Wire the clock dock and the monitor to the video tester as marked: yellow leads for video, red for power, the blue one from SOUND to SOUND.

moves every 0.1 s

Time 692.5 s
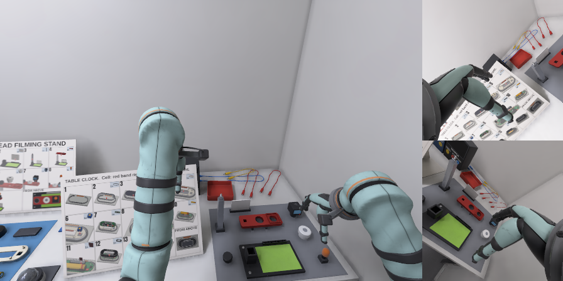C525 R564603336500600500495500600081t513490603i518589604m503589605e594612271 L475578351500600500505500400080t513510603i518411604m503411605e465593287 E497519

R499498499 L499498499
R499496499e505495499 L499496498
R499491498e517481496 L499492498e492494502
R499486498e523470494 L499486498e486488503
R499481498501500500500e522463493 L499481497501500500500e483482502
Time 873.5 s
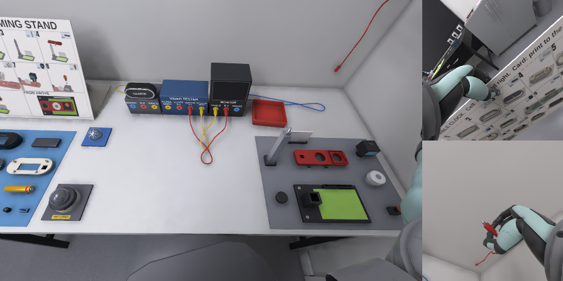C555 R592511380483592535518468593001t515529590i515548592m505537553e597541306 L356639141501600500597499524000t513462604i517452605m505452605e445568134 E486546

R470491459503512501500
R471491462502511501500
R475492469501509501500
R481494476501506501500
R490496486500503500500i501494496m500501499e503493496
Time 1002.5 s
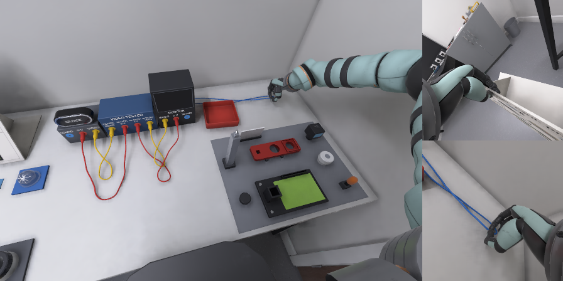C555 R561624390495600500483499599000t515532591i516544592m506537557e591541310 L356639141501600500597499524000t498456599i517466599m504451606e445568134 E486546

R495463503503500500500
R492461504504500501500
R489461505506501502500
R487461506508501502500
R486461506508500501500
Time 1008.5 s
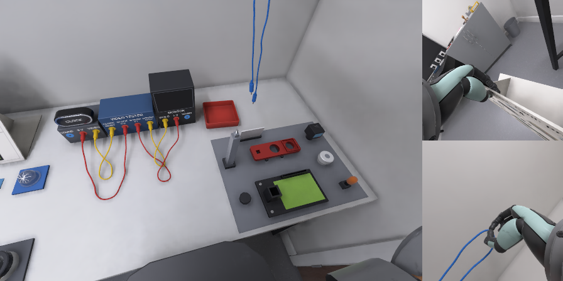C554 R521504358480570569488428569000t515532591i516544592m506537557e601500282 L356640142501600500597499524000t498456599i517466599m504451606e445568135 E486546

hold
hold
hold
hold
hold
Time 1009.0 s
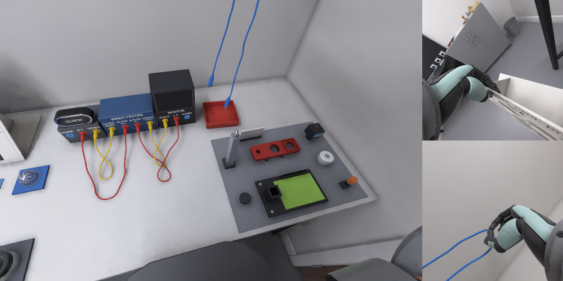C554 R521504358480570569488428569000t515532591i516544592m506537557e601500282 L356640142501600500597499524000t498456599i517466599m504451606e445568135 E486546

hold
hold
hold
hold
hold
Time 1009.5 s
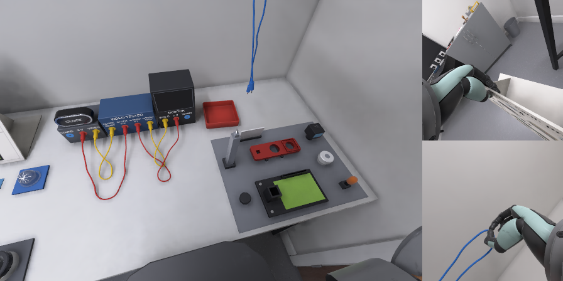C554 R521504358480570569488428569000t515532591i516544592m506537557e601500282 L356640142501600500597499524000t498456599i517466599m504451606e445568135 E486546

hold
hold
hold
hold
hold
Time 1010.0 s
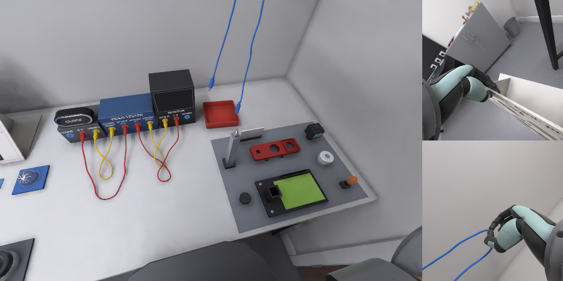C554 R521504358480570569488428569000t515532591i516544592m506537557e601500282 L356640142501600500597499524000t498456599i517466599m504451606e445568135 E486546

hold
hold
hold
hold
hold
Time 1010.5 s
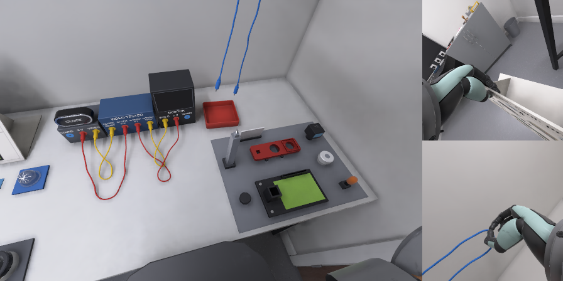C554 R521504358480570569488428569000t515532591i516544592m506537557e601500282 L356640142501600500597499524000t498456599i517466599m504451606e445568135 E486546

hold
hold
hold
hold
hold
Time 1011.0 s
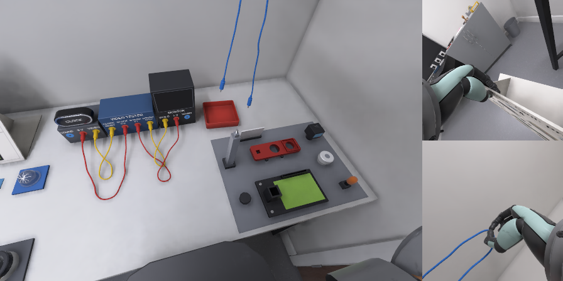C554 R521504358480570569488428569000t515532591i516544592m506537557e601500282 L356640142501600500597499524000t498456599i517466599m504451606e445568135 E486546

hold
hold
hold
hold
hold
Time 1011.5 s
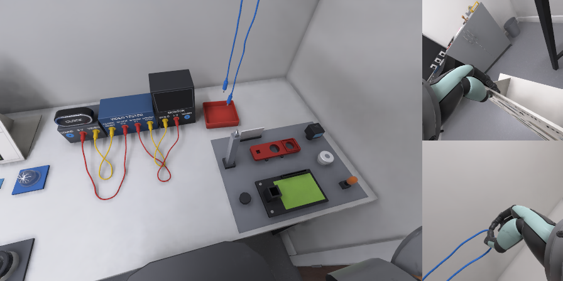C554 R521504358480570569488428569000t515532591i516544592m506537557e601500282 L356640142501600500597499524000t498456599i517466599m504451606e445568135 E486546

hold
hold
hold
hold
hold
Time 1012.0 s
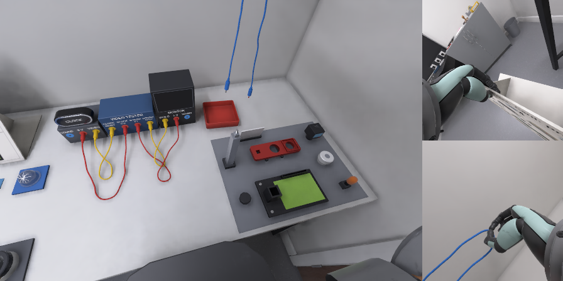C554 R521504358480570569488428569000t515532591i516544592m506537557e601500282 L356640142501600500597499524000t498456599i517466599m504451606e445568135 E486546

hold
hold
hold
hold
hold
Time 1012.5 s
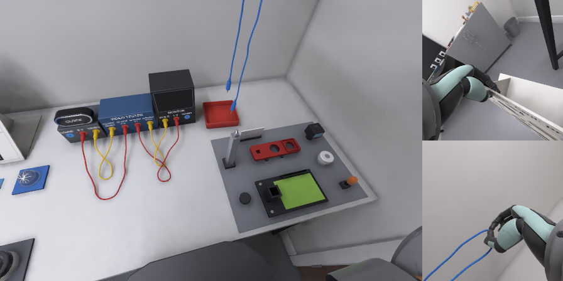C554 R521504358480570569488428569000t515532591i516544592m506537557e601500282 L356640142501600500597499524000t498456599i517466599m504451606e445568135 E486546

hold
hold
hold
hold
hold
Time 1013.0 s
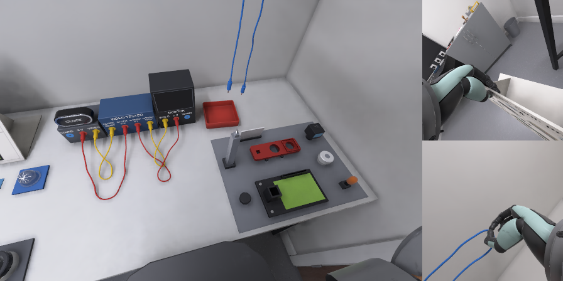C554 R521504358480570569488428569000t515532591i516544592m506537557e601500282 L356640142501600500597499524000t498456599i517466599m504451606e445568135 E486546

hold
hold
hold
hold
hold
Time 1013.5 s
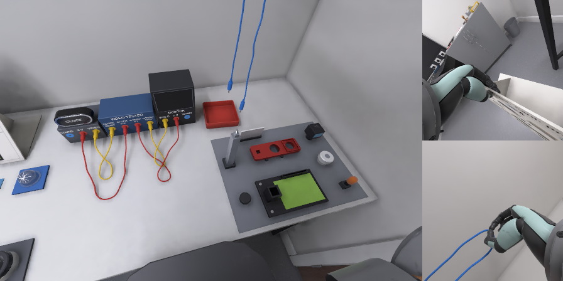C554 R521504358480570569488428569000t515532591i516544592m506537557e601500282 L356640142501600500597499524000t498456599i517466599m504451606e445568135 E486546

hold
hold
hold
hold
hold
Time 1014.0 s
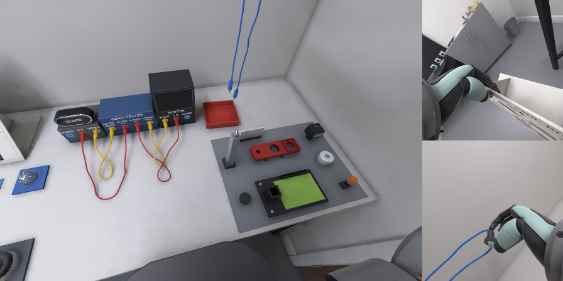C554 R521504358480570569488428569000t515532591i516544592m506537557e601500282 L356640142501600500597499524000t498456599i517466599m504451606e445568135 E486546

hold
hold
hold
hold
hold
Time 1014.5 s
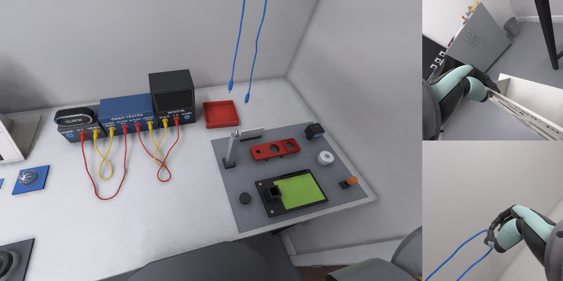C554 R521504358480570569488428569000t515532591i516544592m506537557e601500282 L356640142501600500597499524000t498456599i517466599m504451606e445568135 E486546

hold
hold
hold
hold
hold
